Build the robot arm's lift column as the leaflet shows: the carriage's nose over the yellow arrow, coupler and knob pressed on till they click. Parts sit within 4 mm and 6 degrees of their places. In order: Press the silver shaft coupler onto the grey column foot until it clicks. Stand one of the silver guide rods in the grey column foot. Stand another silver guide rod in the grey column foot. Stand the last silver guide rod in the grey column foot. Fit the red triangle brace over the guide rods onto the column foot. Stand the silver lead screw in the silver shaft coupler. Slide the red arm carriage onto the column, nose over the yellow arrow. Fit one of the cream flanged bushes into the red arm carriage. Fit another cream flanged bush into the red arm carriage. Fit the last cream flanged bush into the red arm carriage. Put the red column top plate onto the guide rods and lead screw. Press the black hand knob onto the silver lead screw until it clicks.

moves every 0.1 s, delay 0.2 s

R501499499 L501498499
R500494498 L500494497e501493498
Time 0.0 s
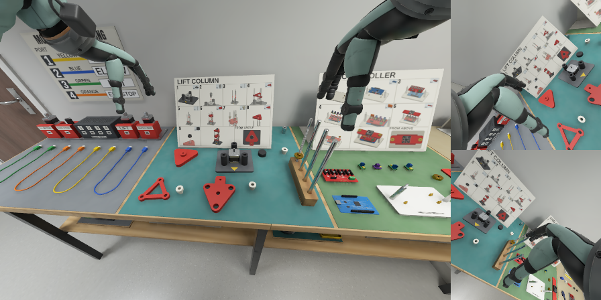C539 R533524305499600500523501597081t513490603i518589604m503589605e593497249 L445528335499600500477500403081t513510603i518411604m503410605e384525286

R500486496501500500500e498486494 L500486496501500500500e499483492
R500480495e497478490 L500480496e499475490
R500481496e497479493 L500481497e500476492
R501489500e498486498 L501488499e501484497
R502498503499500500500e499495501 L502498503499500500500e501494500
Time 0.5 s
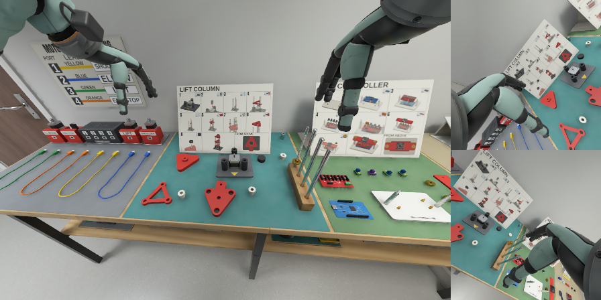C537 R534525308499600500523500597081t513490603i518589604m503589605e593497250 L446529339499600501477501403081t513510603i518411604m503410605e384523286

R502502503
hold
hold
hold
B502500501
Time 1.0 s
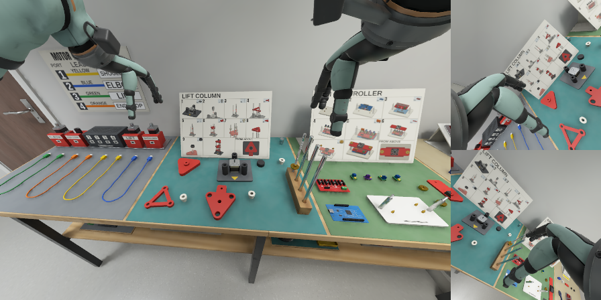C537 R534527310499600499523501597081t513490603i518589604m503589605e593497250 L447531341499600500477500403081t513510603i518411604m503410605e384523287

B511502507
B524505517
B536508526
B544510531
B545510531
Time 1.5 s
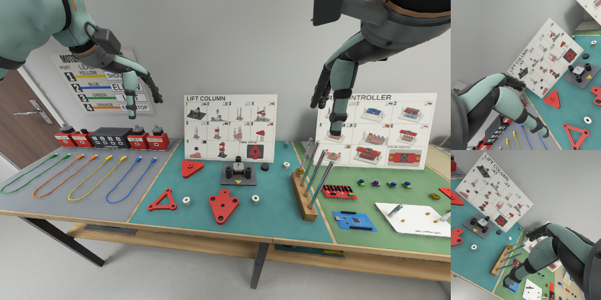C536 R534527311499600500523500597081t513490603i518589604m503589605e593498253 L447531342499600501477501403081t513510603i518411604m503410605e384524290

B539508527
B528506520
B514503510
hold
hold
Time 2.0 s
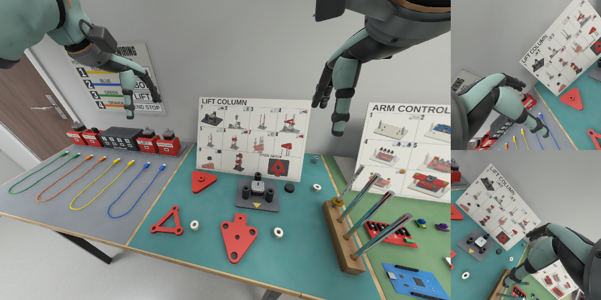C537 R534527309499600499523501597081t513490603i518589604m503589605e593497247 L446531339499600500477500403081t513510603i518411604m503410605e384523284

hold
hold
hold
hold
hold
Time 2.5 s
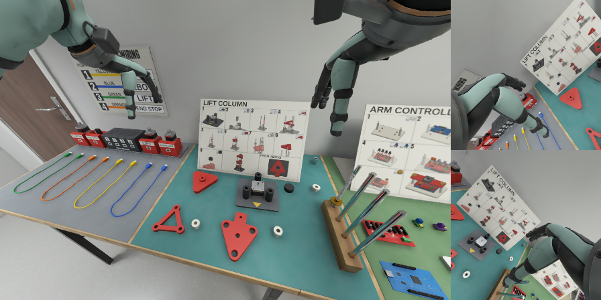C536 R534527310499600499523501597081t513490603i518589604m503589605e593497250 L447531341499600500477500403081t513510603i518411604m503410605e384523287

hold
hold
hold
hold
Ri501500500
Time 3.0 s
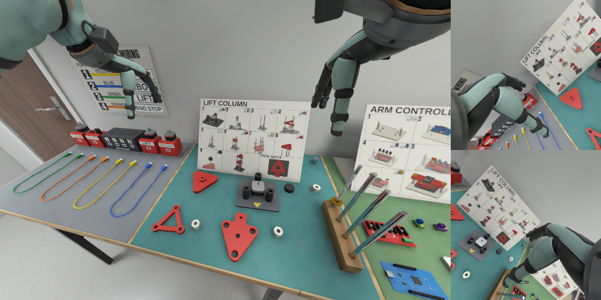C536 R534527310499600500523501597081t513490603i518589604m503589605e593497251 L447531341499600500477500403081t513510603i518411604m503410605e384523287

Ri502500500m501500500
Rm502500500
hold
hold
hold
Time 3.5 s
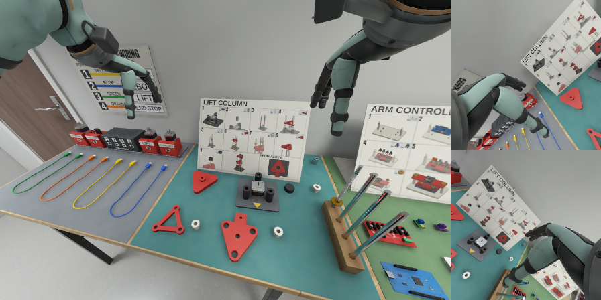C536 R534527310499600500523501597081t513490603i520589604m505589605e593497251 L447531341499600500477500403081t513510603i518411604m503410605e384523287

hold
R505504504t500501500i500496501m500498500
R511511511t500507501i500490501m500493500
R518519519t500512501i500486501m500488500
R523526525t500515501i500488500m500488500
R525529528t500512500i500489500m500488500
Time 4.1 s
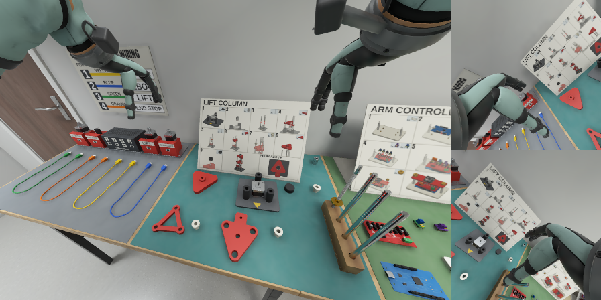C536 R537530314499600499523501597076t513494604i520581606m505585605e596501252 L447531341499600500477500403081t513510603i518411604m503410605e385523287

R526529529t500511500i500489500m500488500
R525529529i500496500m500488500
R525529529t500505500i500495500m500495500
R525530529t500504500m500496500
R526530530t500504500
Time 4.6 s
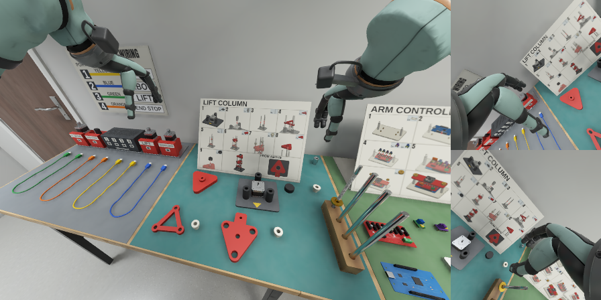C536 R551547330499600499523501597042t513511605i520566606m505566605e601512257 L447531341499600500477500403081t513510603i518411604m503410605e384523287

R526530530i500498500m500497500
R525529530t501512498i500493499m500493498
R525529530t500501500i501500500m501500500
R525529529i500502500m500502500
R525529529
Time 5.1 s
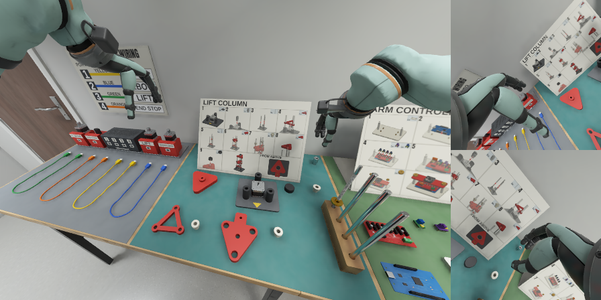C536 R565565348499600499523502597028t513520604i520560605m505560604e602523264 L447531341499600500477500403081t513510603i518411604m503410605e384523287

R525529530
R525529530
R525529529
R523528527
R521526525
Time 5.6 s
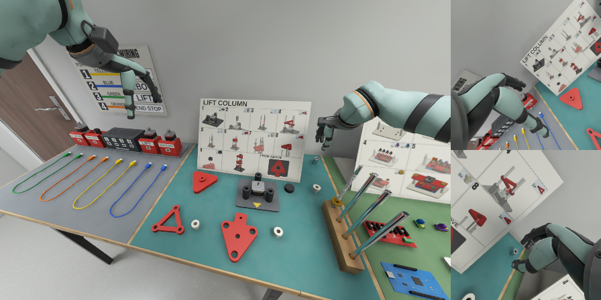C536 R579582365499600498523502597035t513516605i520563605m505563605e599536273 L447531341499600500477500403081t513510603i518411604m503410605e384523287

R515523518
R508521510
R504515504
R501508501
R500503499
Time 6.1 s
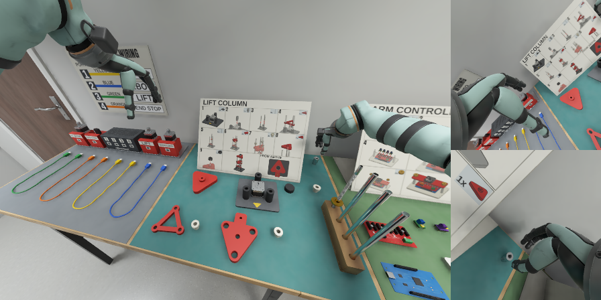C537 R588596375499600499523501597035t513516605i520563605m505563605e593546279 L446531341499600500477500403081t513510603i518411604m503410605e384523287

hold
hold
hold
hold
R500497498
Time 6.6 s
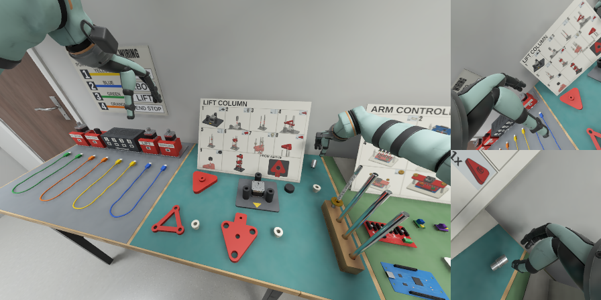C536 R588598376499600499523501597035t513516605i520563605m505563605e592547279 L447531341499600500477500403081t513510603i518411604m503410605e384523287

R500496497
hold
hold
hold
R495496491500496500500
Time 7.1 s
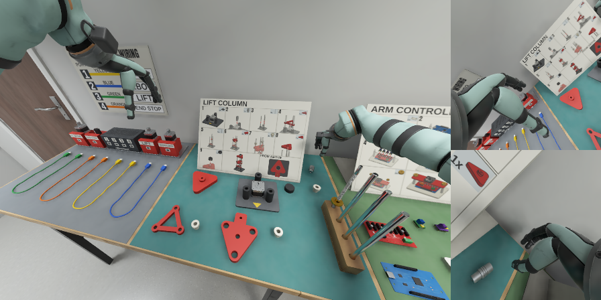C536 R588597375499600500523501597035t513516605i520563605m505563605e593546279 L447531341499600500477500403081t513510603i518411604m503410605e384523287

R489494484500492500500
R485491477500489500500
R482490473500487501500
R482496475500487501500
R486503480500489501500
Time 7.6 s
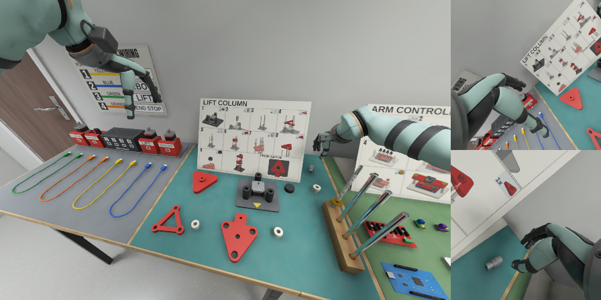C536 R581594367499600500507500600035t513516605i520563605m505563605e601543272 L446531341499600500477500403081t513510603i518411604m503410605e384523287

R492507488499494501500
R497508495
R499504498
hold
hold
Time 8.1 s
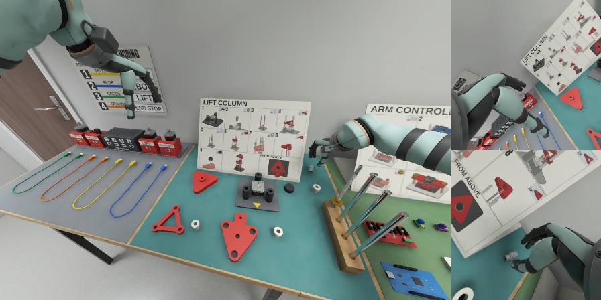C536 R577598362499600499497501600035t513516605i520563605m505563605e604544269 L447531341499600500477500403081t513510603i518411604m503410605e384523287

R501507500
R502516502501499500500
R501520502
R501520500
R501514499
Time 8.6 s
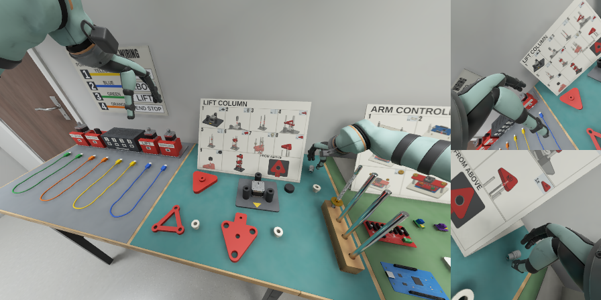C536 R578604363499600500496500600035t513516605i520563605m505563605e604547270 L447531341499600500477500403081t513510603i518411604m503410605e384523287

R500508498
R500503498
hold
R500499499
hold
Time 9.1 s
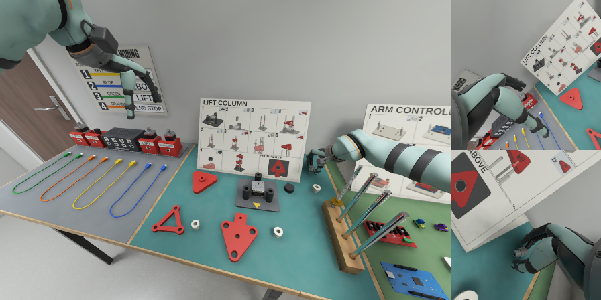C536 R578609363499600500497500600035t513516605i520563605m505563605e604550270 L447531341499600500477500403081t513510603i518411604m503410605e384523287

Rm500500501
hold
Rt500506500i500495500m500496501
Rt500505500m500495500
Rt500505500i500495500m500495500
Rt500505500i500494500m500494500
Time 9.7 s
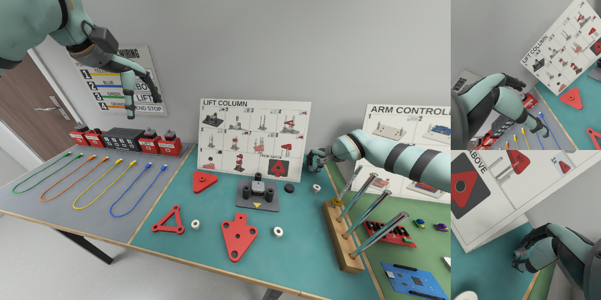C536 R578609363499600500497500600028t513519605i520560606m505561606e604550271 L447531341499600500477500403081t513510603i518411604m503410605e384523287

Ri500494500m500495500
Rt500504500i500494500m500495500
Rt500504500i500494500m500495500
Rt500505500i500494500m500495500
Rt500505500i500494500m500495500
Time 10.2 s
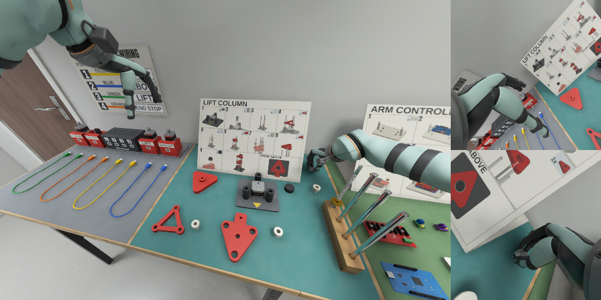C536 R578609363499600500497500600014t513525605i520551606m505553605e604550271 L447531341499600500477500403081t513510603i518411604m503410605e384523287

Rt500505500i500494500m500495500
Rt500505500i500494500m500496501
Rt500505500m500496501
Rt500505500m500496501
Rt500502499i500498499m501500500
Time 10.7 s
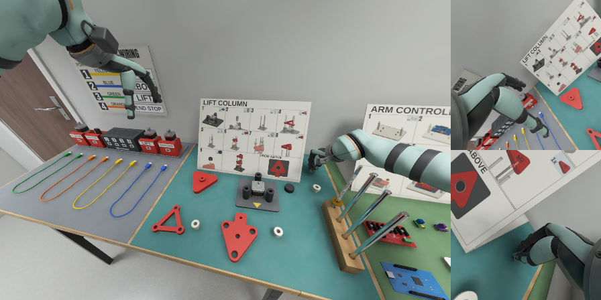C536 R578609363499600500497500600000t513533605i520543606m505545605e604550271 L447531341499600500477500403081t513510603i518411604m503410605e384523287

Rt500507498i499496499m500499499
Rt501511496i498493497m500497498
Rt501512496i498492497m499495498
Rt501511496
Ri498495498
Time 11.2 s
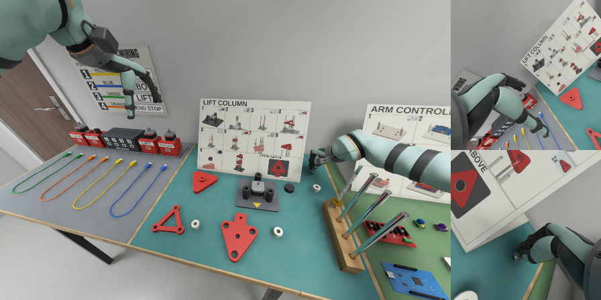C536 R578609363499600500497500600000t513537604i520541605m505542604e604550270 L447531341499600500477500403081t513510603i518411604m503410605e384523287

hold
hold
hold
hold
hold
hold
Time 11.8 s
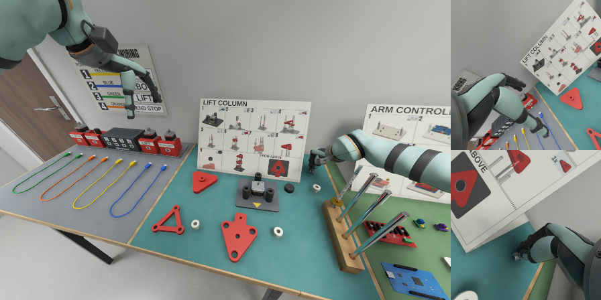C536 R578609363499600500497500600000t512537604i520541605m504542604e604550270 L447531341499600500477500403081t513510603i518411604m503410605e384523287

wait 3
R500489499500501500500t501506497i499497499m500500499
R501481499500503501500t501492500i501512502m501511501
R502485499501507506500t501478501i501523501m501523501
R503493499502511510500t500472501i500525500m501525501
R503497499503513511500i499515499m500518500
R503499499503514511500i499510499
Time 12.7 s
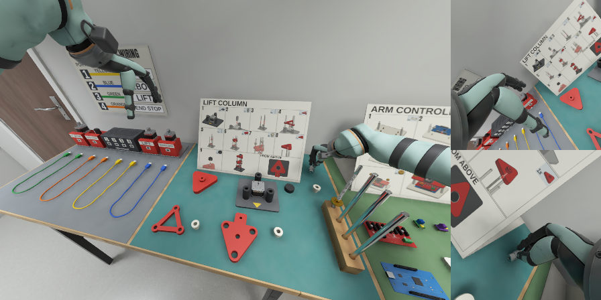C536 R579604363491600502507499600029t513520605i521561607m505562605e605548269 L447531341499600500477500403081t513510603i518411604m503410605e384523287

R503500499503515512500i500505499
R503500499503515512500t500498500m500501500
R503499499503514511500
R503500498503513510500
R502499499502510509500
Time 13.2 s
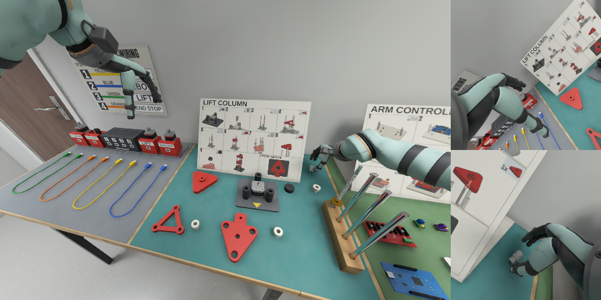C536 R580604364473595512532498595049t512508605i520570605m505570605e608551266 L447531341499600500477500403081t513510603i518411604m503410605e384523287

R501499499501508507500
R501499499501506505500
R500499499501503503500
hold
R500499498500501500500
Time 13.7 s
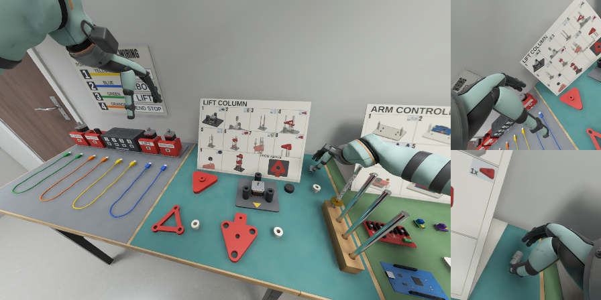C536 R580604364462590520548501588050t512508605i520571605m505570605e610553264 L447531341499600500477500403081t513510603i518411604m503410605e384523287

hold
hold
R500504499
R499511500
R499514499
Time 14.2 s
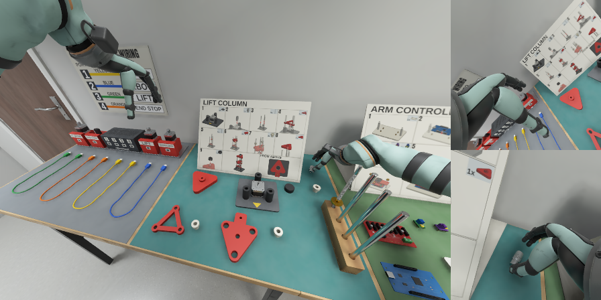C536 R580604364462590520549501587050t512508605i520571605m505570605e610553264 L447531341499600500477500403081t513510603i518411604m503410605e384523287

R499512499
R499509499
R500506499
hold
hold
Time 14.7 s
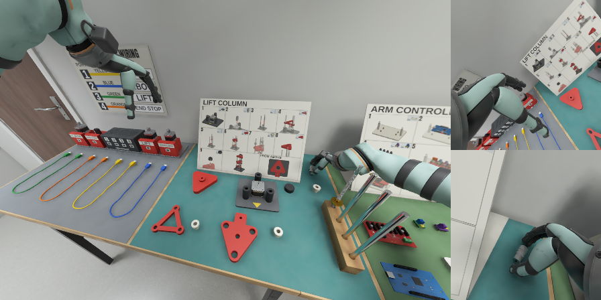C536 R580612364462590520548501587050t512508605i520571605m505570605e609557265 L447531341499600500477500403081t513510603i518411604m503410605e384523287

hold
Rt500505500i500495500m500495500
hold
Rt500505500i500495500m500495500
Rt500504500i500495500m500495500
Rt500504500i500495500m500495500
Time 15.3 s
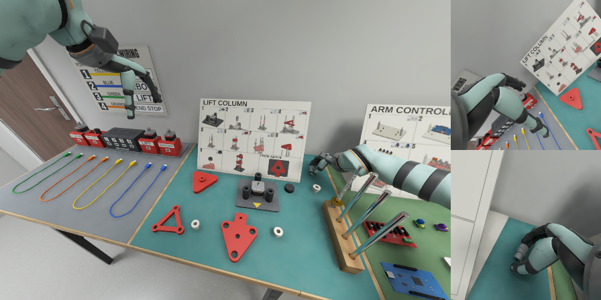C536 R580612364462590520549501587041t513512605i520566605m505566605e609557265 L447531341499600500477500403081t513510603i518411604m503410605e384523287

Rt500504500i500495500m500495500
Rt500504500i500495500m500495500
Rt500505500i500495500m500495500
Rt500502500i500499500m500499500
Rt500507499i499498499m500498499
Rt501511498i499496499m500497499
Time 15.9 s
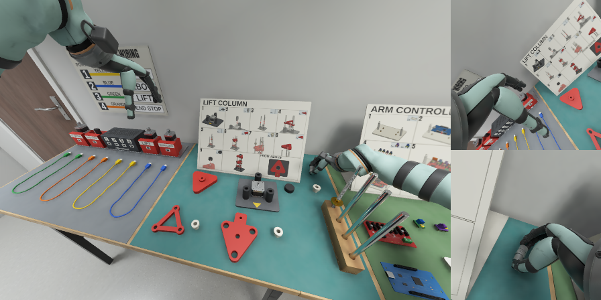C536 R580612364462590520549501587031t513516605i520560606m505559606e609557265 L447531341499600500477500403081t513510603i518411604m503410605e384523287

hold
Rt501511498i500494499m500495498
R499493498m500494498
R499484498
R499473499i499494499
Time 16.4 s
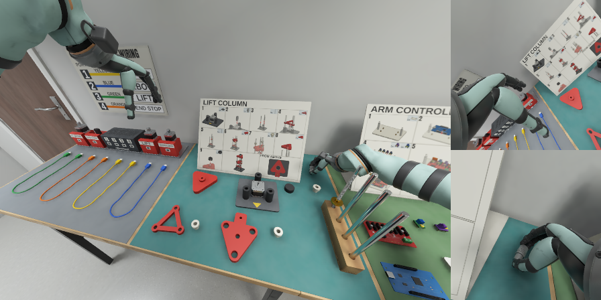C536 R580612364462590520549501587030t513517605i520560605m505559605e609557265 L447531341499600500477500403081t513510603i518411604m503410605e384523287

R499462498t501509498i499495499m500496499
R500454498t500507499
R500449499m500494499
R497447498500501500500
R492447496500503500500t500506499m500494498
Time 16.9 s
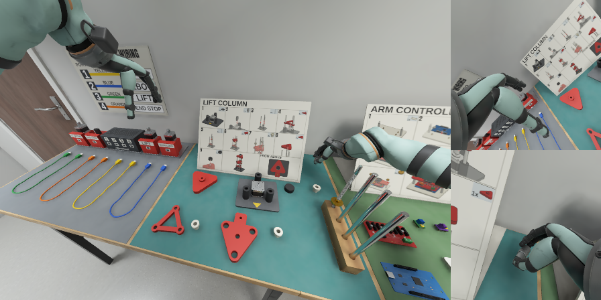C536 R580593364462590520549501587025t513520604i520556605m505559605e610546264 L447531341499600500477500403081t513510603i518411604m503410605e384523287

R483452493500505500500
R470460489500508500500
R460472485499512500500t500507498
R454483484499514500500t500508498m500494498
R450491484499515499500t500509498
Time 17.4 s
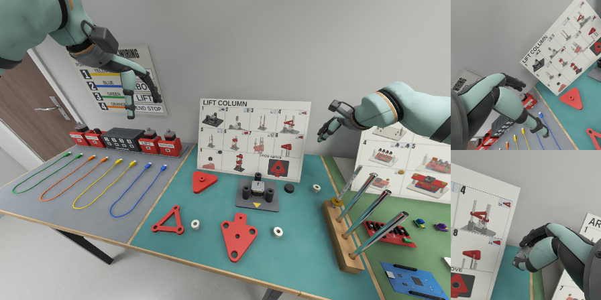C536 R570568361465590524558501582025t513520604i520556605m505558605e606532265 L447531341499600500477500403081t513510603i518411604m503410605e384523287

R449495483499515499500i500498500m500493498
R449498482499515499500t499508499
R449499482499515499500
R450500483499515500500
R450502483499514500500
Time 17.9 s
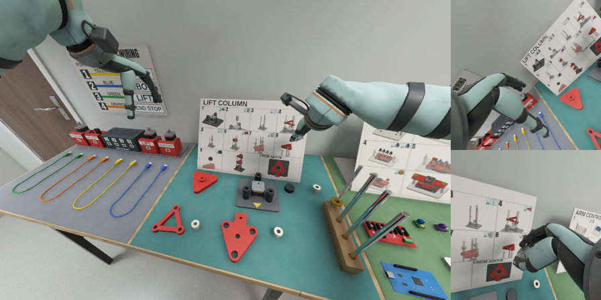C536 R542565352474591532579501562024t513520604i520555605m505559605e589522275 L447531341499600500477500403081t513510603i518411604m503410605e384523287

R451506482500512499500
R452510482500511499500e451501516
R455515483499510500500
R457521484499508500500
R460526485500505500500
